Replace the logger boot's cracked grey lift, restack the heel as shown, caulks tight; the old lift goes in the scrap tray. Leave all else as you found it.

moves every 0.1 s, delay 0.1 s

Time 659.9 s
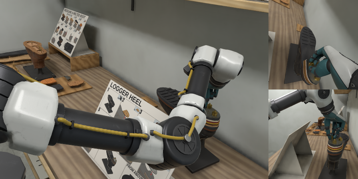C526 R566606430500600499507501600010t514534624i524560625m506559624r490540561l479540556e523580343

R498498500501548500500
R498498500500552500500m500495498r500501497l500501498
R499498500500557500500
R499498500500559500500
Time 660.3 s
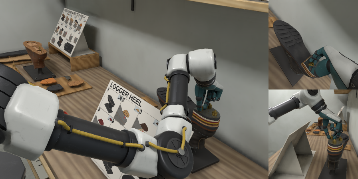C526 R566606430500600500568500574010t514534624i524560625m506559625r490540559l479540553e518589344

R499498500499559500500r499501499l500501498
R499498500499557500500
R499498500499555500500
R499498499499551500500m500497499r500502499
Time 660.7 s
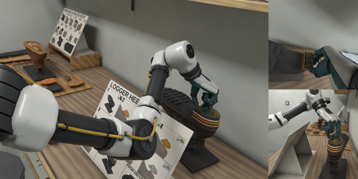C526 R566606431500600501600500502010t514533624i524559624m506558624r490541557l478542551e503592367

R498498499499545500500
R498497499499531500500
R498497499499515500500
hold
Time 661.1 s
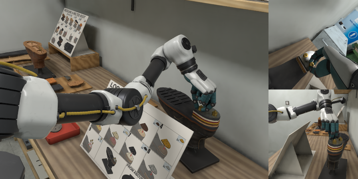C526 R566606431501600501583500444010t513533624i524559624m506558625r490543556l478542551e496579383

hold
R498498498499498501500i499496499
R499498499499486501500t502506499i500498500m500498500
R499498499499473501500t500499500i500500499m500501500
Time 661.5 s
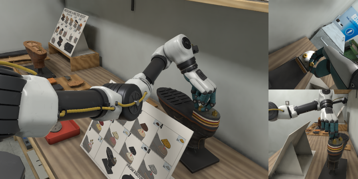C526 R566606431501600501581500441010t513533624i524559624m506558625r490543556l478542551e496578384

R499498498500460500500t500498500i500502500m500502500
R499499499500452500500t499497500i500503500m500504500
R499498498499448500500
R498498499499446501500i500501500
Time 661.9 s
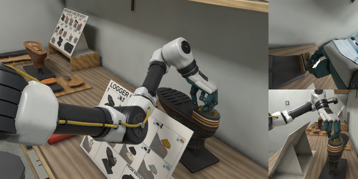C526 R566606431501600501599499487015t514530624i524561625m506560625r490543556l478542551e500590371

R498498499500447501500
R498498499500447501500
R497498499500447501500t501500500i500501500m500502500r500498504l500498504
R497497499500446501500i500502501r500499503l500499503
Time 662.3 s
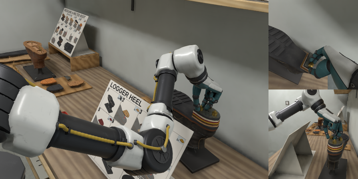C526 R566607430501600500582500557018t513529624i524562625m506562625r490543556l478542551e513592350

R498498499500450501500t502500500r500498507l501498506
R500498499501454501500
R499498500501455501500i500501500r500499505l501499504
R500498500500456501500r500500503l500500503
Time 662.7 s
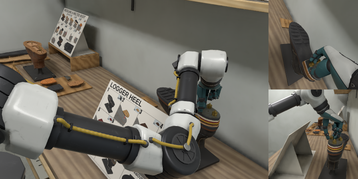C526 R566606430501600499526501597019t515529624i524564626m506564625r490541562l479539557e522582341

R499498500500457500500l500500502
R498498500501463500500
R497497500501469500500r500500501
R497497499500480500500
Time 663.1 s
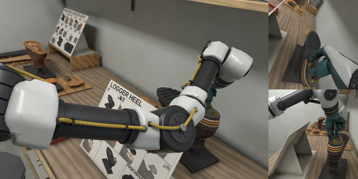C526 R566607431501600500468500595020t515529624i524564625m506564625r490541565l479539559e521575354

hold
hold
hold
R498498498500500500500
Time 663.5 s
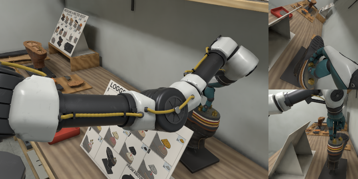C526 R566606431500600500452500588020t515529624i524564625m506564625r490541566l479539559e519570362

Rt500503500i500496500m500497500
R497498499500501500500t500505500i500495500m500496500
R497498499500502500500i500495500m500496500
R497498498500502500500t500499500i500495500m500495500
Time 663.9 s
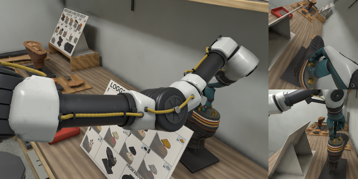C526 R566606431500600500452500588016t515531624i524561626m506562625r490541566l479539559e519570362

R497498498500503500500t500503499i500499500m501500500
R498498498500504500500t501508498i499497499m500499499r500500498l500500499
R498498498500507500500t502514496i499496498m500497498r500500497l501500497
R498497498500517500500i499495498
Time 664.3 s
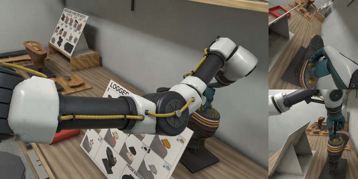C526 R566606431500600499456500590012t514532624i524559626m506560625r490541566l479539559e519572360

R498497498500528499500t502513496i499494498m500495498r500500497
R498497499501536499500r500500497l501500498
R498497499501540500500l500500498
R497497500501543500500r500500497l500500498
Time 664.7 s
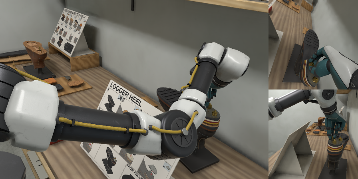C526 R566606431501600499489501599010t514534624i524559625m506559625r490540562l479539556e522579347

R498498500501546500500l500500498
R498497500501548500500
R498497500500551500500r500501497l500501498
R499498500500556500500
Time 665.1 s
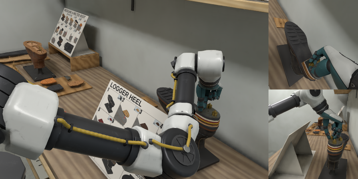C526 R566606430500600500549500587010t514534624i524559625m506559625r490540559l479539554e521585341

R499498500500559500500
R499498499500560500500r499501499l500501499
R499498499499559500500
R499498499499556500500
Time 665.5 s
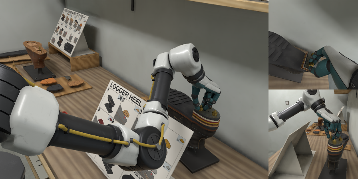C526 R566606431500600501597500525010t514533624i524558625m506559624r490541557l479541552e507594360

R498498499499551500500t503513497r500502499l500501499
R498497499499546500500
R498497499498534501500
R498497499499518500500
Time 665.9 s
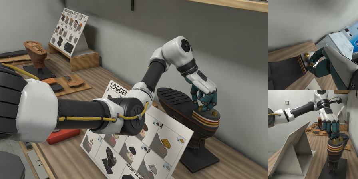C526 R566606431501600501589500454010t514533624i524558625m506558624r490543556l478542551e497583380

hold
R498498498
R498498498499500501500
hold
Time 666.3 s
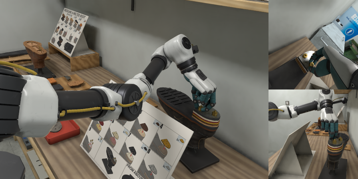C526 R566606431501600501581499441010t514533625i524558625m506559624r490543556l478542551e495578384

hold
R498498499500486501500t503510497i499495498m500497499
R499498498500472500500t501504499i499498499m500499499
R499498498500459500500t500499500i500501500m500501500
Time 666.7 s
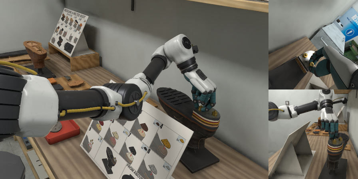C526 R566606431500600500581500442010t514534625i524558625m506559625r490543556l478542551e496579383

R499498499500452500500t499497500i500503500m500503500
R499498499500447500500t499495500i500504500m500505500
R499498498500446500500
R498498499500446500500m500502500
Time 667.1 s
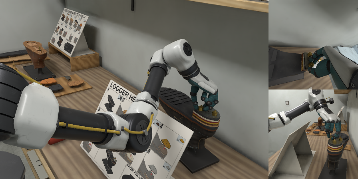C526 R566606431501600500600499505016t515530625i524561625m506561624r490543556l478542551e503593366

R498498500500447501500t500500499i500502500r500500503l500499501
R497498500500447501500t500501500m500501501r500498506l501498505
R498497500500447501500r500496505l500498504
R498498500500449501500r500498505
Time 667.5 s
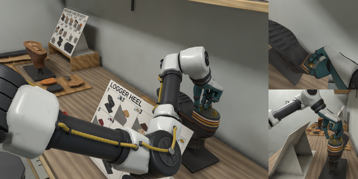C526 R566606430501600499570500572020t515528624i524564625m506563624r490543559l478541552e517589346

R499498499501452501500r500499504l500500502
R499498500501455501500r500501503
R499497499501455501500r500500503l501499504
R498498500501458501500
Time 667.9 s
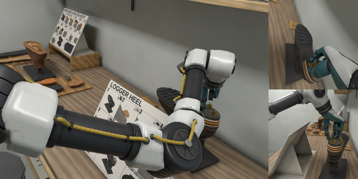C526 R566606430501600499509501600021t515529625i524565625m506564625r490540564l478540556e523580343

R498498500501464500500
R498498500500470500500
R497498499500481500500
R496498499500491500500
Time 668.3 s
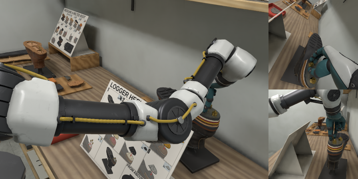C526 R566606431500600500463500593021t515529625i524565625m506564625r490540566l478539559e519572359

hold
R498498497
hold
R498498498500501499500t500506500i500495500m500495500
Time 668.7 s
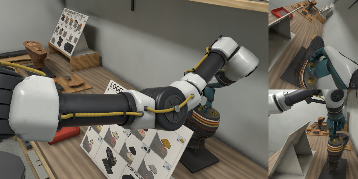C526 R566606431500600500451500587021t515529625i524565625m506564625r490540566l478539559e518570363

R498498499500502499500
R497498498500503500500t500507500i500495500m500495500
R497498498500503500500t501503499i499499500m500499500
R497498498500503500500t501508498i499497499m500497499r500500499
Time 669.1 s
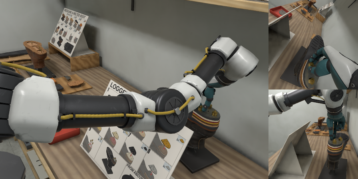C526 R566606431500600500453500588011t514533625i524560625m506560625r490540566l478539559e519571361

R498498499500505500500t501512496i499494498m500494498r500500497l501500497
R499498499500512500500t501514495i499493498m500493497
R499498498500524500500r500500497
R498498498501533500500t501513496r500500497l501501497
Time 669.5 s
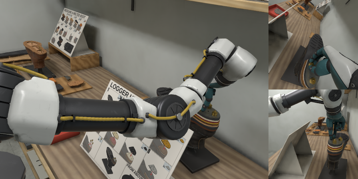C526 R566607431500600499462501592006t515536624i524558625m506557625r490540564l479539557e520574358

R498498498501539500500m499495498
R498498499500542500500r500500497
R498498500500544500500t502513496r500500497l500500498
R498498500501546500500i499494498m500494497l500500498
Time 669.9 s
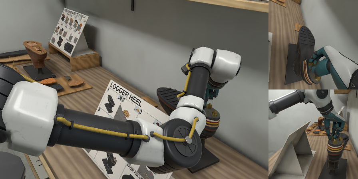C526 R566606430500600499512501599006t514537624i524558625m506558625r490540561l480540554e523581342

R498498501501548500500r500501497
R499499501500552500500t502510497l500501499
R499498501500557500500t502509497i499496499m500495498
R500498501499559500500m500496498r500501499
